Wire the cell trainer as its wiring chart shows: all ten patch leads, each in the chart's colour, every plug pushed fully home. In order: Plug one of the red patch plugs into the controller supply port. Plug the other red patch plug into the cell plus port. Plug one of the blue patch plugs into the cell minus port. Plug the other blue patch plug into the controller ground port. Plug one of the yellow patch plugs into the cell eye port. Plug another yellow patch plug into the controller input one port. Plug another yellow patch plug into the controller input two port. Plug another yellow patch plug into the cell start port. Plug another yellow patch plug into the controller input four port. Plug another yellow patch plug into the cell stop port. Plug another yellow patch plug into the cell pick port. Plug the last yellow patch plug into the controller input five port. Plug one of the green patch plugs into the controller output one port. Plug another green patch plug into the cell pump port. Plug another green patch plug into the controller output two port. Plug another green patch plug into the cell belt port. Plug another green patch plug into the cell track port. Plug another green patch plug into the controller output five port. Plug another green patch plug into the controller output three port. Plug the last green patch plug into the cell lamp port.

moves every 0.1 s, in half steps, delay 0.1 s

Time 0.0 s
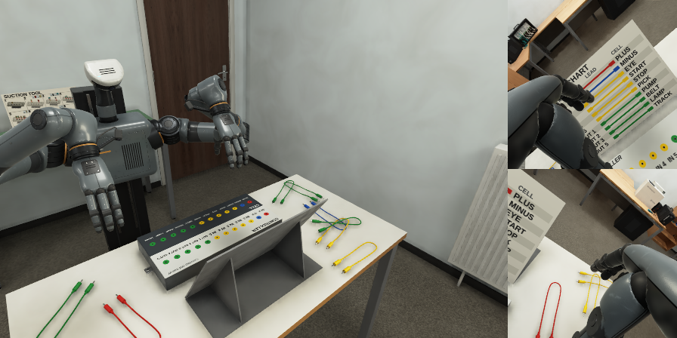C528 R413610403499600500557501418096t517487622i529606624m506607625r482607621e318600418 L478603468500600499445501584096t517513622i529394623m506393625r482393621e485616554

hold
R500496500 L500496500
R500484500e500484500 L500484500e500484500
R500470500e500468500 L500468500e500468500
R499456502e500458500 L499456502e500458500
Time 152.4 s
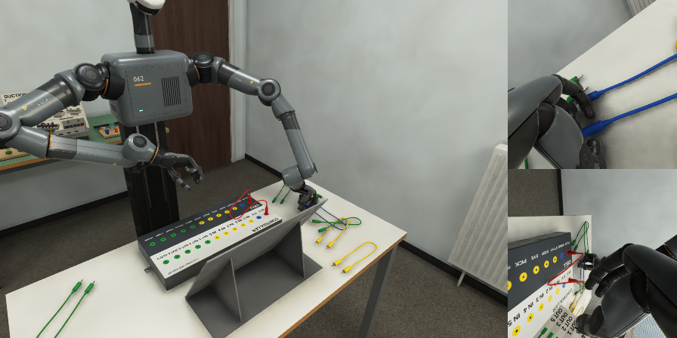C528 R449633478564566461551501586035t516521624i526572624m506572624r487540567e331573440 L560690524502600500431501428013t517474607i526433609m506456575r487460567e516572551

Lt501495499i500505498
Lm500500497r500500497
Lm500500497r500500497
Li500501500m500500497r500500497
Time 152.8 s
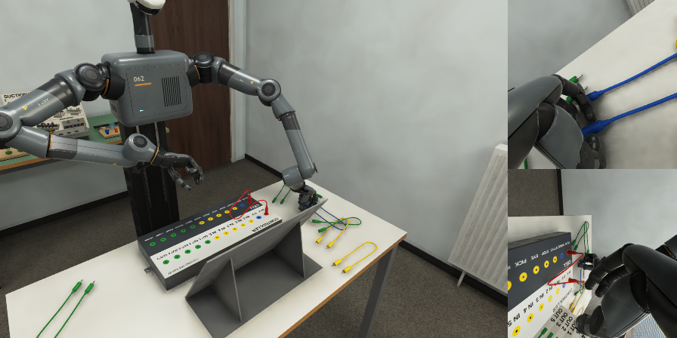C528 R449633478564566461551501586035t516521624i526572624m506572624r487540567e331573440 L560690524502600500431501428006t518469606i525437607m506456572r487460563e516572551

Lt500499500m500500497r500500497
Li500502501m500500497r500500497
L500498500t500498500i500502500m500500497
L500490500i500502500m500500497r500499498
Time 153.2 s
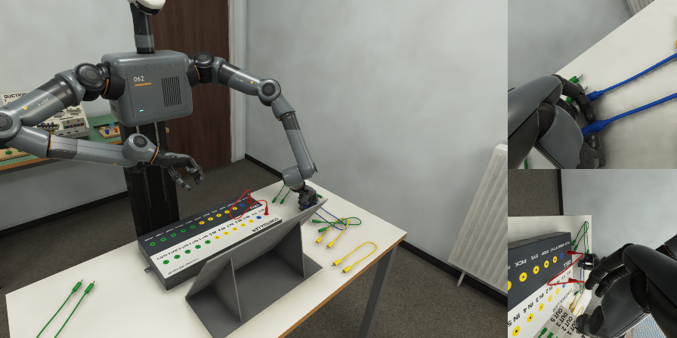C528 R449633478564566461551501586035t516521624i526572624m506572624r487540567e331573440 L560690524502600500431501428004t518468606i525438607m506456568r487460560e516572551

L500484500t500498500i500502500m500500497
L500480500t500498500i500502500r500499499
L500480500t499497501i500503501m500501510r500501509
L500482500i500503501r500501509
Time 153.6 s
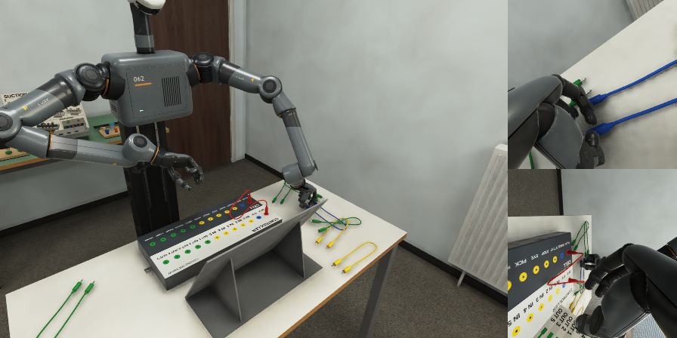C528 R449633478564566461551501586035t516521624i526572624m506572624r487540567e331573440 L560687524502600500431501428001t518466607i525441608m506456565r487459558e517569552

L498484499t499497501i499503501m500500508
L500490500t500497500i500504500
Lt500496500i500505500
Lt500496500i500505500
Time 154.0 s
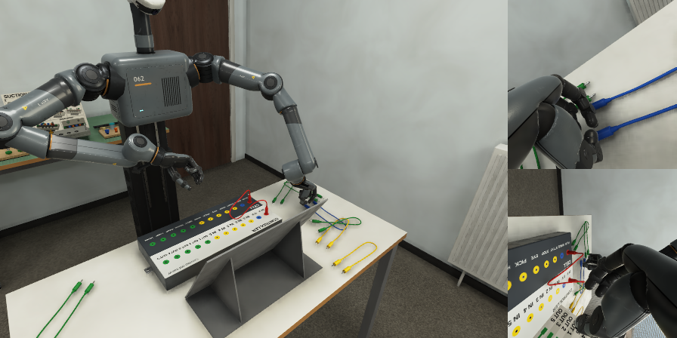C528 R449633478564566461551501586035t516521624i526572624m506572624r487540567e331573440 L560684523502600500431501428000t517463608i525445609m506457575r487460567e518566553

Lt500496500
Lt500499500i500499500
L501504498t500504500i500496500
L503510499499500502500t500510500i501490500
L502514501t500513501i501488500
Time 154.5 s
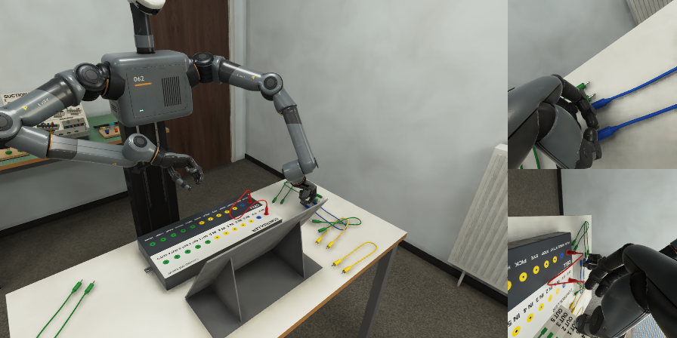C528 R449633478564566461551501586035t516521624i526572624m506572624r487540567e331573440 L560684523502600500431501428000t517460608i524447609m506457575r487460567e518567553

L502516501
L500518500t500505500
L497518501t500502499
L497514501
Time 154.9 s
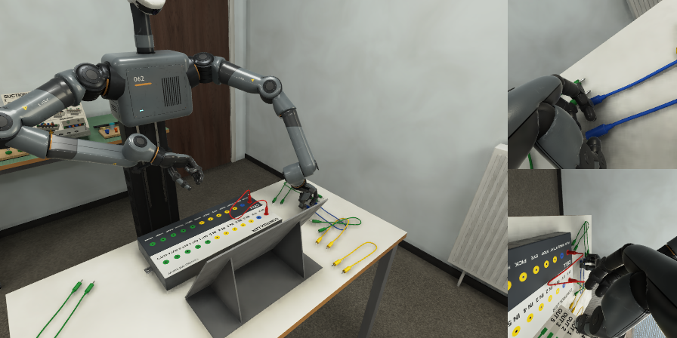C528 R449633478564566461551501586035t516521624i526572624m506572624r487540567e331573440 L561688523501600499431500427010t517473609i526435609m506457575r487460567e517570552

L500512500
L502510501
L500510500
L500510500i500499501
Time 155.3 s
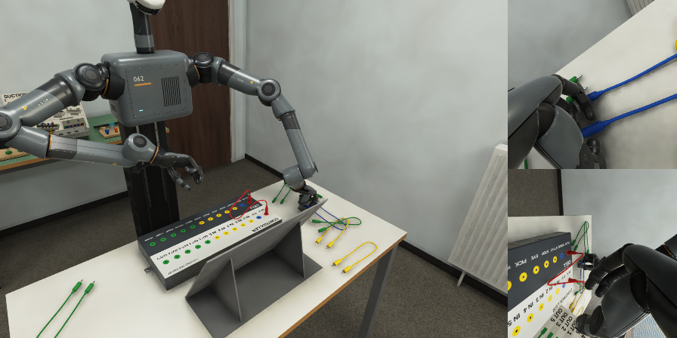C528 R449633478564566461551501586035t516521624i526572624m506572624r487540567e331573440 L560690523501600499431500427011t517473607i526435608m506457575r487460567e516572551

hold
Li500498501
hold
Lt501497501i500502501
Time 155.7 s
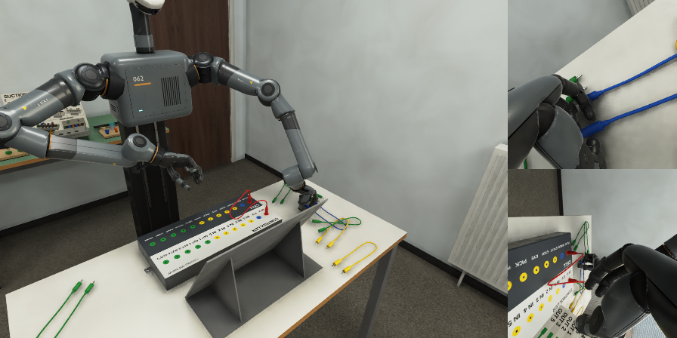C528 R448633479564566461551501586035t516521624i526572624m506572624r487540567e331573440 L560690523501600499431500427011t517473607i526435608m506457575r487460567e516572551

L500506500t500496501i499504501
L499504502
L499504502t500497500i500505500
Li499505500
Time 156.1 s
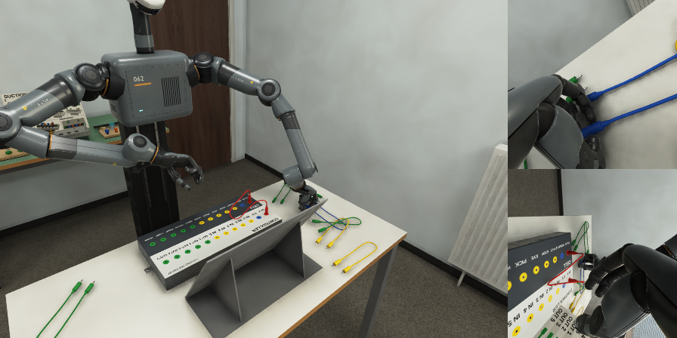C528 R449633478564566461551501586035t516521624i526572624m506572624r487540567e331573440 L561690523501600499431500427006t517470607i525438609m506457575r487460567e516572551

hold
Lt500498501i500504501
Lt500500501i500500501
Lt500500499i500501499m500500499r500500499
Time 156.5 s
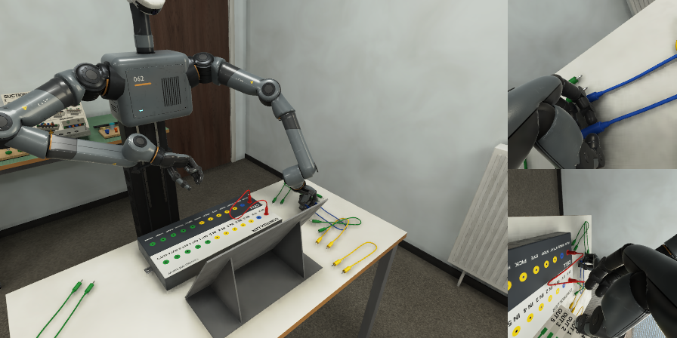C528 R449633478564566461551501586035t516521624i526572624m506572624r487540567e331573440 L561690523501600499431500427002t517468607i525443609m506457575r487460567e516572551

Lt501498499i500502498m500500497r500500497
Lt500498499
Lt500497499i499504499m500500497r500500497
Lm500500497r500500497
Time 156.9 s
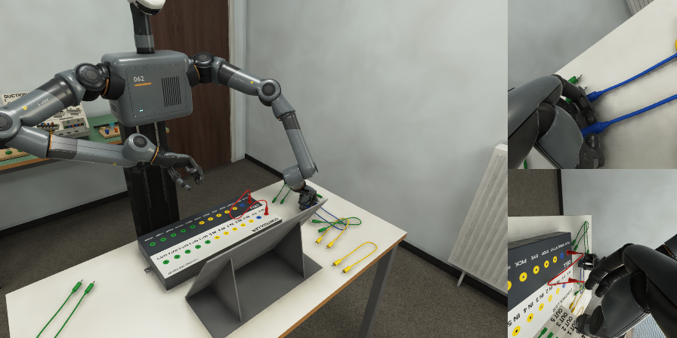C528 R449633478564566461551501586035t516521624i526572624m506572624r487540567e331573440 L560690523501600499431500427001t517468607i525443608m506456572r487460564e516572551

hold
L498498499m500500497r500500497
L498494499
L500490500t501496499m500500497r500499498
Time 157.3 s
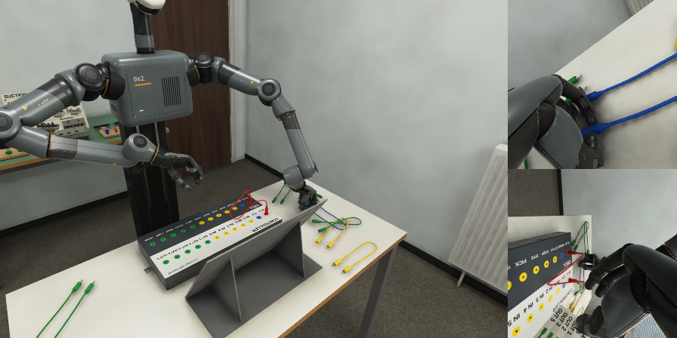C528 R449633478564566461551501586035t516521624i526572624m506572624r487540567e331573440 L560690523501600499431500428001t517468607i525444608m506456569r487460561e516572551

L502486501
L502482501
L499482502m500499498r500499498
L499482502
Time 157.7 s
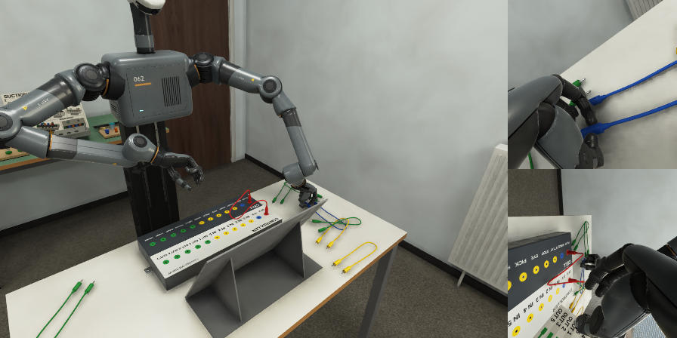C528 R449633478564566461551501586035t516521624i526572624m506572624r487540567e331573440 L560686523501600499431500428000t517467607i525444609m506456566r487459559e517569552

L500484500
hold
L500498500
hold
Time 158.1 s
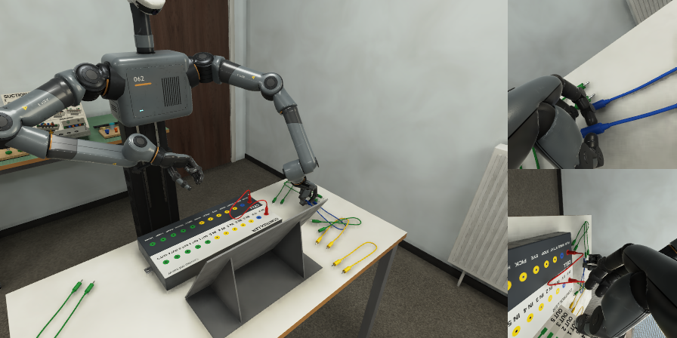C528 R449633478564566461551501586035t516521624i526572624m506572624r487540567e331573440 L561684524501600499431500428001t517467607i525444609m506455565r487458558e518567553

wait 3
L492498509
L484496518
L482492526
L478488531
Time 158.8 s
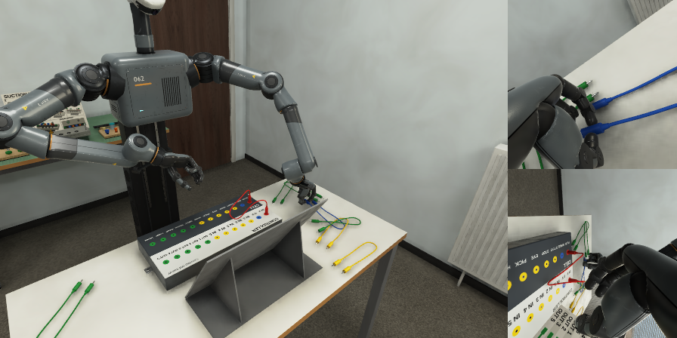C528 R449633478564566461551501586035t516521624i526572624m506572624r487540567e331573440 L559684525501600499431500428001t517467607i525444609m506455565r487458558e518565554

L475486534e511480532
L472488534
L475486534
L477482533
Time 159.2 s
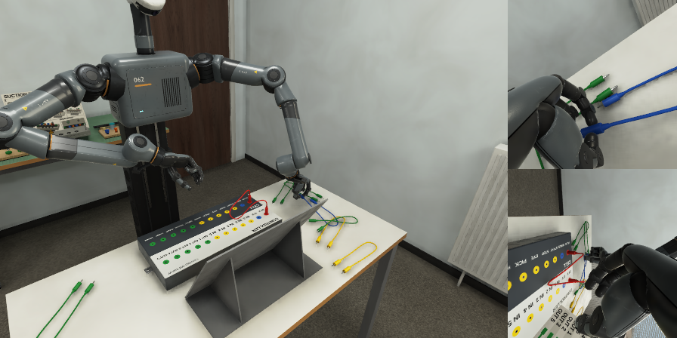C528 R449633479564566461551501586035t516521624i526572624m506572624r487540567e331573440 L553681533501600499431500428001t517467607i525444609m506455565r487458558e520560561

L476482532
L477482530e504482535
L478482531e503488544
L477480533
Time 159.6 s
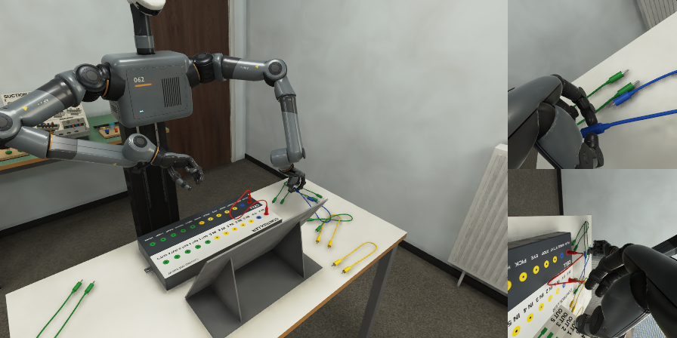C528 R449633478564566461551501586035t516521624i526572624m506572624r487540567e331573440 L548677539501600499431500428001t517467607i525444609m506455565r487458558e522555567

L477476530
L476474528
L477470526
L479468522
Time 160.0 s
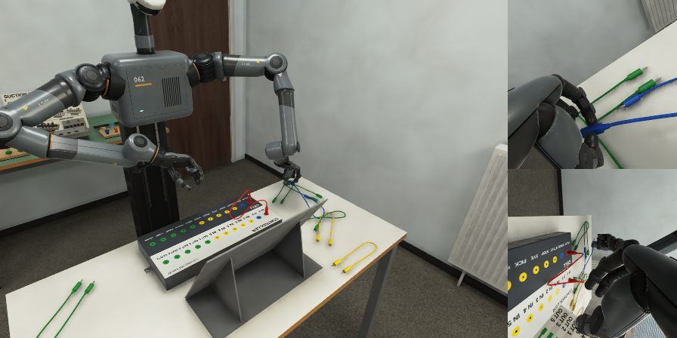C528 R449633478564566461551501586035t516521624i526572624m506572624r487540567e331573440 L543672546501600499431500428001t517467607i525444609m506455565r487458558e522551575

L484464518
L487460513e493478538
L489458507
L491458504e491482537
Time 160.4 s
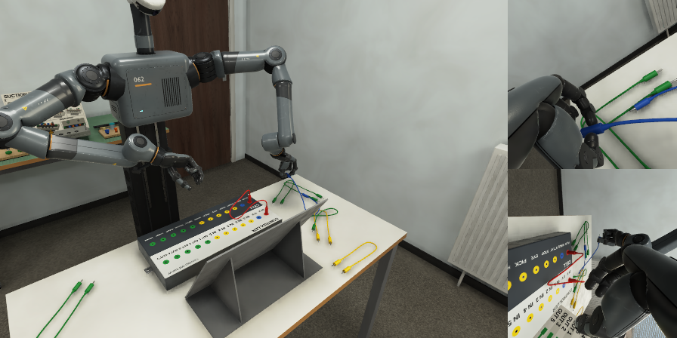C528 R449633478564566461551501586035t516521624i526572624m506572624r487540567e331573440 L540664550501600499431500428001t517467607i525444609m506455565r487458558e521545582

L493458503
L493458503
L494460501
L494466501
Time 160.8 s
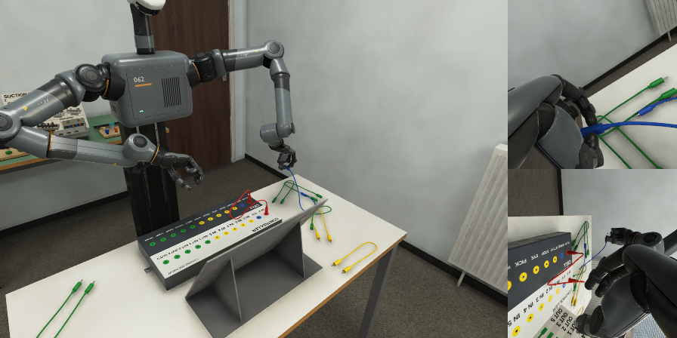C528 R449633478564566461551501586035t516521624i526572624m506572624r487540567e331573440 L538655551501600499431500428001t517467607i525444609m506455565r487458558e518541590

L497476501
L500484500
hold
hold
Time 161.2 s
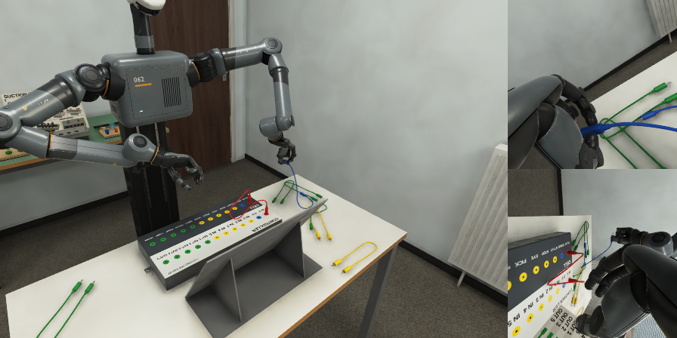C528 R449633478564566461551501586035t516521624i526572624m506572624r487540567e331573440 L537649551501600499431500428001t517467607i525444609m506455565r487458558e517538594

hold
hold
hold
hold
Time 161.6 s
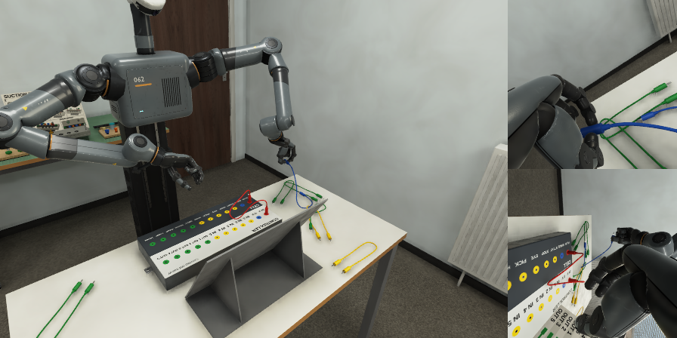C528 R449633478564566461551501586035t516521624i526572624m506572624r487540567e331573440 L537649551501600499431500428001t517467607i525444609m506455565r487458558e517538594

hold
L507492493
L513486487
L519482481
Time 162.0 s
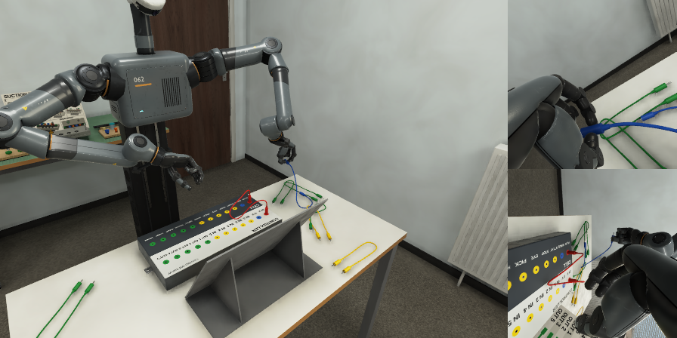C528 R449633478564566461551501586035t516521624i526572624m506572624r487540567e331573440 L538648550501600499431500428001t517467607i525444609m506455565r487458558e517538594

L523478479
L524476477
L522474476
L522472476t502497499i500504498
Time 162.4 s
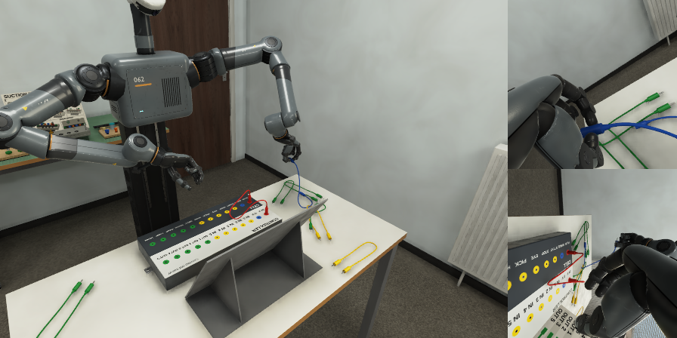C528 R449633478564566461551501586035t516521624i526572624m506572624r487540567e331573440 L542644546501600500431500427001t517467607i525444609m506455565r487458558e517537593

L521472478
L521472478
L521470478
L523470479
